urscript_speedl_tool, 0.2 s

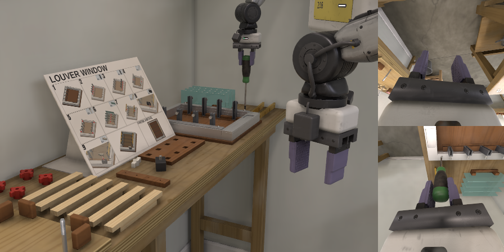R 212 220 1589, 1 100 0, -95 1 31, 29. L 198 253 626, 0 100 -1, 66 0 -75, 52. Base. Camera 453, 0 28 96, 100 0 0

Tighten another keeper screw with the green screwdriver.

speedl(in_tool([-0.003, -0.001, 0.000, 0.00, -0.02, -1.65]), a=5) # right
rq_move(254) # right
speedl(in_tool([0.000, 0.000, 0.000, 0.00, 0.00, 0.00]), a=5) # left
rq_move(115) # left
set_base([0.000, 0.000, 0.00])
